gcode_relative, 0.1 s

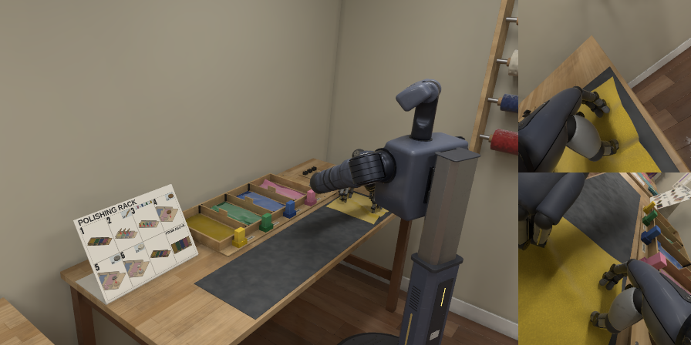R 579 -174 21, 0 0 -100, -34 94 0, 46, tips 15 16 124, 24 77 125, 7 77 125, -10 40 66, -21 39 60. L 418 -222 23, 0 0 -100, -34 94 0, 46, tips 15 -16 124, 24 -77 125, 6 -77 125, -10 -40 66, -21 -39 59. Base. Camera -1022 1304 1009, 80 -47 -38, -50 -87 4

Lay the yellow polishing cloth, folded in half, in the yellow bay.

T1 G91 G1 X-0.1 Y0.0 Z-0.9 A0.0 B0.0 C0.0 S45.5
T2 G91 G1 X0.0 Y0.0 Z-1.0 A0.0 B0.0 C0.0 S45.9
